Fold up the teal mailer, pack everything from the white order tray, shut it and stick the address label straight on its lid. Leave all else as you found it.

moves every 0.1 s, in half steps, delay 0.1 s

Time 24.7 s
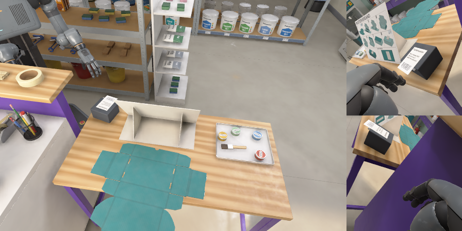C548 R299703492499600501576501435096t517487622i529606624m506607625r482607621e199678535 L377697522500600501426499567096t517513622i529394623m506393625r482393621e318686608

hold
Re492500482
Re484500453
Re480498435
Re481496430
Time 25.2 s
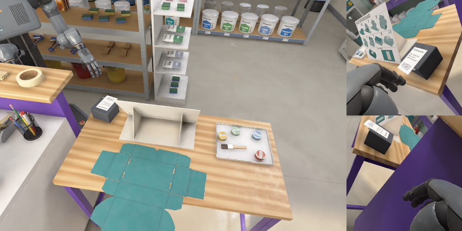C548 R299703492499600500576501435096t517487622i529606624m506607625r482607621e197678530 L377697522500600501426499567096t517513622i529394623m506393625r482393621e318686608

Re484492433
hold
hold
hold
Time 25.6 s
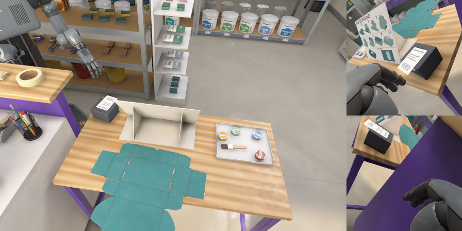C548 R299703492499600501576501435096t517487622i529606623m506607625r482607621e194677518 L377697522500600501426499567096t517513622i529394623m506393625r482393621e318686608

B498500501
B490500504
B478500510
B466499516
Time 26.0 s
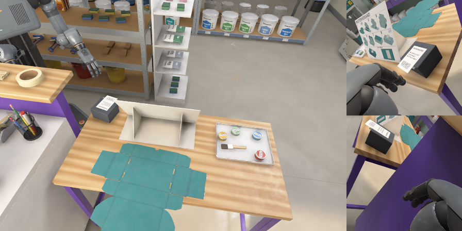C548 R298704494499600501576501435096t517487622i529606623m506607625r482607621e193677519 L376698524499600502425498566096t517513622i529394623m506393625r482393621e317686610

B455499522
B446499524
B440499526
B438498528
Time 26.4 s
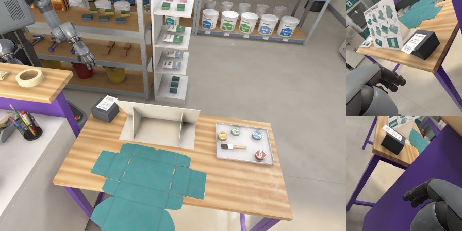C548 R287703511499600501580501441096t517487622i529606623m506607625r482607621e182677527 L363697547500600501421499561096t517513622i529394623m506393625r482393621e300686625

L499498502 B439498529
B442498526
B447499522
L502502497 B455499518
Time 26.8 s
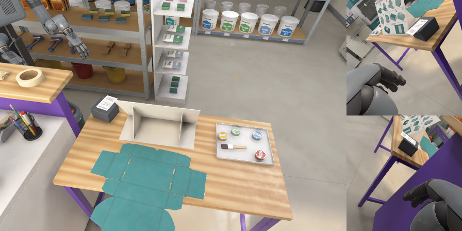C548 R271703531499600500585501448096t517487622i529606623m506607625r482607621e165677538 L344697574500600501416499554096t517513622i529394623m506393625r482393621e275686646

L501502494 B466500514
B479500509
B493500505
B509500510
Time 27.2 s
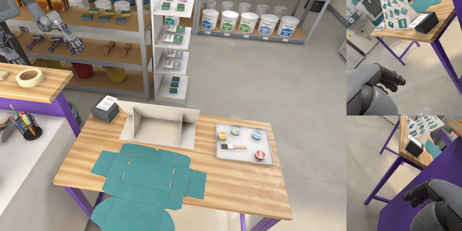C548 R262703540500600500587500451096t517487622i529606623m506607625r482607621e155677544 L333697585500600501414500551096t517513622i529394623m506393625r482393621e259686657

B525500522
L508506498 B539501536
B547502544
R507502500 L506504501 B547502543
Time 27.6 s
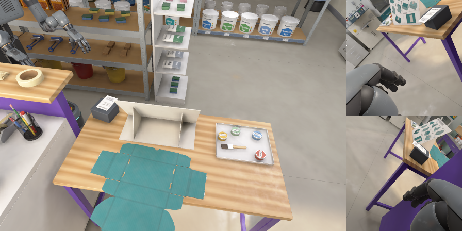C548 R278703538500600500591500458096t517487622i529606623m506607625r482607621e167677537 L346697589500600501410499544096t517513622i529394623m506393625r482393621e265686656

B539501534
B525500520
hold
L488492500 B501500500
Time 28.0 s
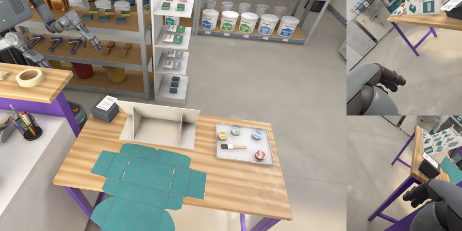C548 R299704538499600500594502466096t517487622i529606623m506607625r482607621e190677525 L362698595499600501407498536096t517513622i529394623m506393625r482393621e274686654

B500500499
B502500501
B503500503
B505500504
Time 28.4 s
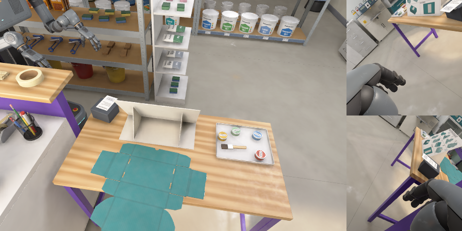C548 R298703538499600500594501466096t517487622i529606623m506607625r482607621e191677525 L360697595500600501407499536096t517513622i529394623m506393625r482393621e275686654

B505500505
B506500506
B507500507
B507500507
